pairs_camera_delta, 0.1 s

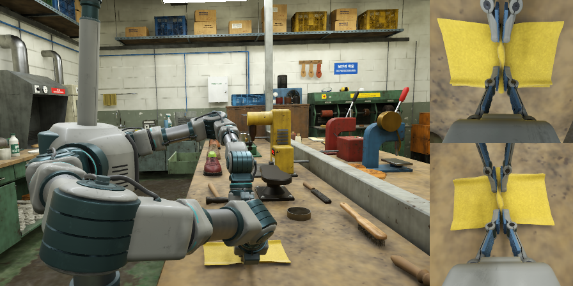R 80 279 747, 2 59 80, 100 -2 -1, 5. L 77 271 823, 2 99 -16, -100 3 2, 7. Base. Camera 1242, -3 -99 -12

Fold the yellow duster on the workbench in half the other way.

R: position x=+0 y=+1 z=+0 rotation rx=-1.3 ry=+0.1 rz=+0.0 grip=+2 | L: position x=-1 y=+0 z=+1 rotation rx=+1.0 ry=+0.0 rz=-0.2 grip=-2 | base forward=+0 left=+0 turn_left=+0.0
